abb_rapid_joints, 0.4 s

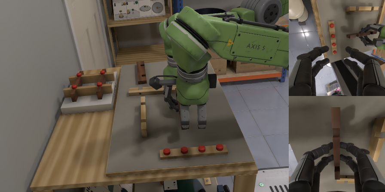R joints -25 -1 68 32 43 -123 68, 510 4 74, -1 0 -100, 100 0 -1, 9, tips 18 -13 146, 18 12 146, -18 12 146, -18 -13 146. L joints 13 -12 92 29 87 -154 143, 498 211 188, -4 -35 -93, -11 -93 36, 40, tips 18 28 146, 18 -28 147, -18 -28 147, -18 27 147. Torso joints 689. Base. Camera 575 781 606, 5 -85 -53, -99 1 -11
T_ROB_R: MoveAbsJ [-25.0,-0.5,67.7,31.8,43.1,-123.5,68.1], vmax, fine, tool0;
T_ROB_R: g_MoveTo 9.4;
T_ROB_R: Set_thumb [18.4,-12.9,145.5];
T_ROB_R: Set_index [18.4,12.5,145.8];
T_ROB_R: Set_middle [-18.4,12.4,145.8];
T_ROB_R: Set_ring [-18.4,-13.0,145.6];
T_ROB_L: MoveAbsJ [13.4,-11.7,92.3,28.7,86.6,-153.7,142.9], vmax, fine, tool0;
T_ROB_L: g_MoveTo 39.9;
T_ROB_L: Set_thumb [18.4,28.2,146.4];
T_ROB_L: Set_index [18.4,-27.6,146.7];
T_ROB_L: Set_middle [-18.4,-27.6,146.7];
T_ROB_L: Set_ring [-18.4,27.5,146.7];
Set_torso [689.2];
Set_base [0.0,0.0,0.0];

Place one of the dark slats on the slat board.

T_ROB_R: MoveAbsJ [-24.9,-0.3,67.2,32.1,42.5,-122.8,67.5], vmax, fine, tool0;
T_ROB_R: g_MoveTo 0.0;
T_ROB_R: Set_thumb [18.4,10.8,132.4];
T_ROB_R: Set_index [18.4,-21.9,124.4];
T_ROB_R: Set_middle [-18.4,-22.0,124.4];
T_ROB_R: Set_ring [-18.4,20.7,124.8];
T_ROB_L: MoveAbsJ [13.4,-11.6,92.2,28.6,86.6,-153.7,142.9], vmax, fine, tool0;
T_ROB_L: g_MoveTo 40.2;
T_ROB_L: Set_thumb [18.4,28.7,146.8];
T_ROB_L: Set_index [18.4,-28.0,146.8];
T_ROB_L: Set_middle [-18.4,-28.0,146.8];
T_ROB_L: Set_ring [-18.4,27.8,146.8];
Set_base [0.1,0.2,0.0];
